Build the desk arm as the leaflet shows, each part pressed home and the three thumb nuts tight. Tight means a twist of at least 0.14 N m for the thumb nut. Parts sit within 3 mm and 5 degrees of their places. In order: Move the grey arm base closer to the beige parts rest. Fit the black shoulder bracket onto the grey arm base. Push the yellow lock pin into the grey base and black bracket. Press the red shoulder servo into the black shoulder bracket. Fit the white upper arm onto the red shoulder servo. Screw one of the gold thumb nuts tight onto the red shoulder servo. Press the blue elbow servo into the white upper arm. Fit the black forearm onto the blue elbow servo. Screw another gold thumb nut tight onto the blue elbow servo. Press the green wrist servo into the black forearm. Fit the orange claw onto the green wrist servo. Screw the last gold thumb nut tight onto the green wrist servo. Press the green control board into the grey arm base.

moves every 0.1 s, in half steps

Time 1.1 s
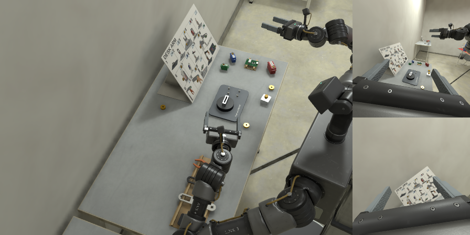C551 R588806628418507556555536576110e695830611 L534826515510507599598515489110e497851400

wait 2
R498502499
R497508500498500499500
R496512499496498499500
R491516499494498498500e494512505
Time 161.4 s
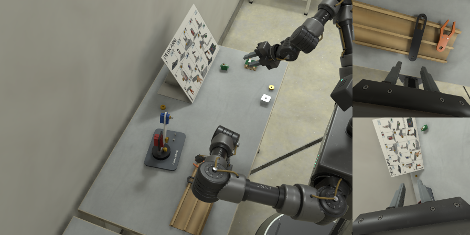C551 R565828591433564538560577476032e647757605 L530888480499600500538500593050e516796427

R502502501
hold
hold
hold
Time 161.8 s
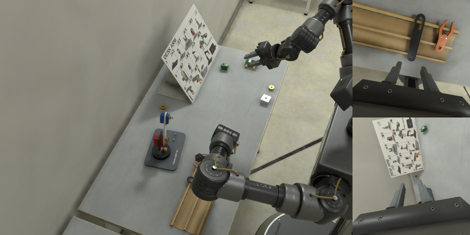C551 R565828591433564538560577475032e648757605 L530888482499600500538500592050e516796427

hold
L500500500
hold
L500504500
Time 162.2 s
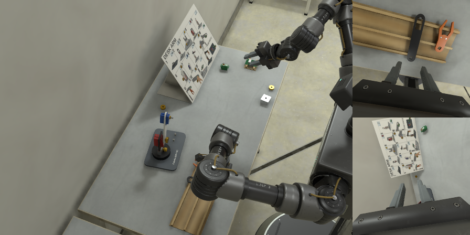C551 R565828592433564538560576475032e648757605 L530888482499600500538500592050e516796428

L498516499
L497528500
L496532499
L497528500
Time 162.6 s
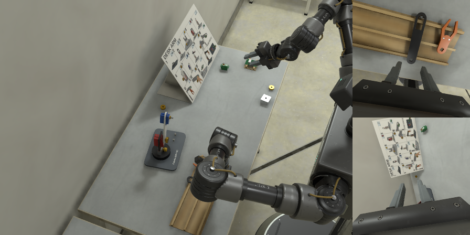C551 R565828592433564538560576475032e648757605 L529893482499600500538500592050e515799428

L498518499
L501508498
hold
hold
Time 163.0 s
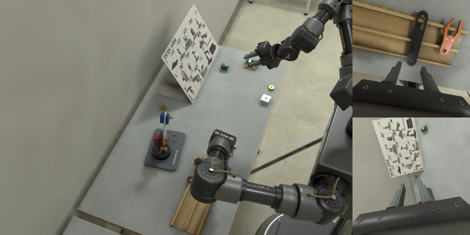C551 R565828592433564538560576475032e648757605 L529895482499600500538500592050e515801428

L499508502
L499518502
L500532500500500497500
L500542500
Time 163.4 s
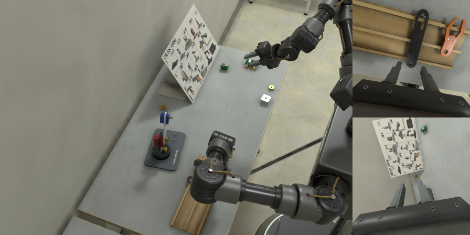C551 R565828592433564538560576475032e648757605 L529899482500600500538500592050e515804429

L499544502
L499538502
L500524500
L501514498
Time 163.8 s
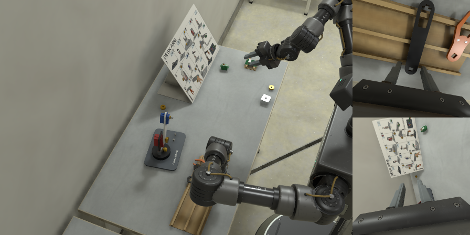C551 R565828592433564538560576475032e648757605 L529907482501600500538500592050e514811430

hold
hold
hold
L500502500500500500460
L500502500500500500460
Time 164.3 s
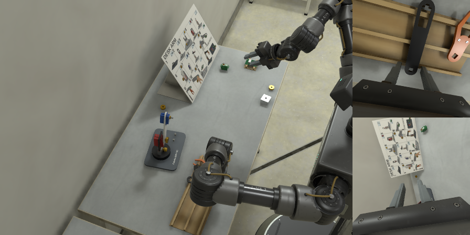C551 R565828592433564538560576475032e648757605 L529908482500600500538500592045e514811430

L500502500500500500460
L501502498500500500463
L500502500
hold
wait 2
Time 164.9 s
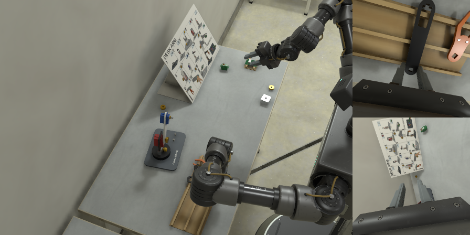C551 R565828592433564538560576475032e648757605 L529908482500600500538500592030e514811430

R478518489491504491468 L500488500
R455538477483506480500 L499472502502502501500
R433554466474508471500 L489464509511506508500
R422564458468510469500 L481462516523510517500e498472462
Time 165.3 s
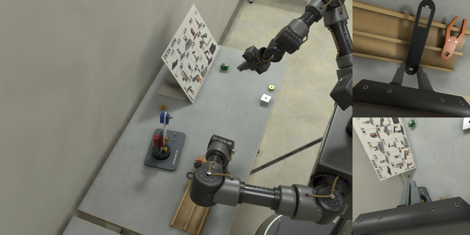C551 R554837586447579530569561461000e636758603 L528902483495600506541497591030e514808428

R419568451464508471500 L477450528534516525500e499470450
R421570449463504473500 L473438540541520532500
R421572452462502477500 L472432552543522539500
R423572453463500483500 L473434557542522541500
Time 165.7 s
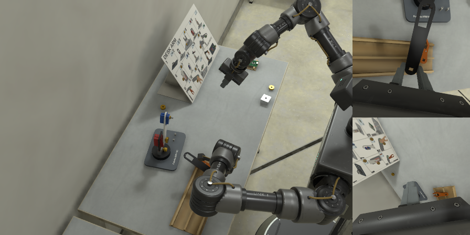C551 R536853576465593507577534445000e615768599 L522889493475589537557483580030e514803418

R421574455461498489500e433568490 L471434563540524544500
R420574454460498493500 L470432568536524549500
R423572453462496497500 L471432570532522555500
R424576455464494501500 L469434574526520559500e493540502
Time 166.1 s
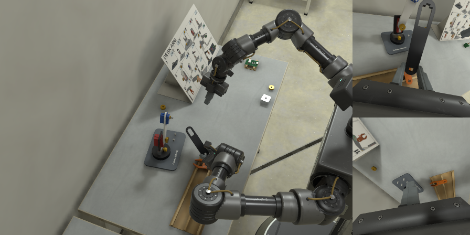C551 R519869565470593479580513441000e600785597 L516874508454562563576490564030e513807414

R426578459464494506500 L469442569517514562500
R426582459464494508500 L468448564508510563500
R429584461467494511500 L470458555498506560500
R432582460471494513500 L471466546490500557500
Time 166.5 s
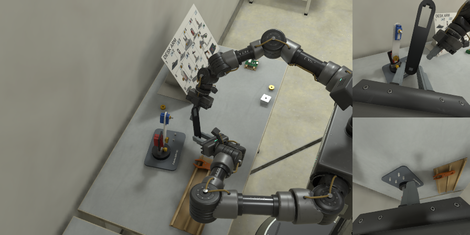C551 R503887557467583455582502443000e589807593 L509863521436535569577524559030e513816418

R441580462473496513500 L468470544478494563500e505478578
R450576466476498512500 L463472544464490573500e510470601
R460562476482500511500 L462476542453484572500e513520591
R473548483489500509500 L462478534443478568500e512564571
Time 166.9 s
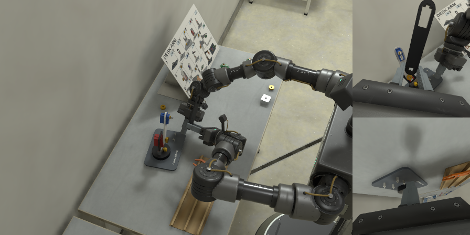C551 R493902550462572442583499444000e583828584 L500857530417514555546574550030e515814436

R484534488 L463486523434474560500
R494528495 L468486516431474554500
R500522500 L473488513433474545500
R502520501 L479488512434474539500
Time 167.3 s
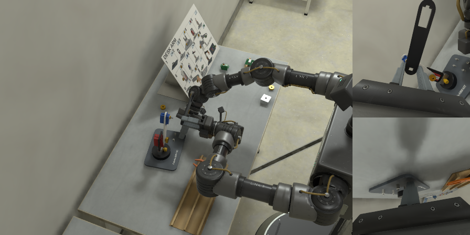C551 R492908549461571441583500445000e581834580 L493854533405502533505599509030e519829448

R500524503 L485492507446478527500
R500536503 L486496502461484516500
R502538501 L483500503479492509500
L481504506
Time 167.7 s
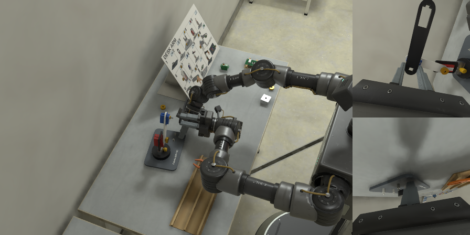C551 R491908549459569440583502445000e581836579 L491852534403496523492599485030e522833455

L484504508
L488504506
hold
hold
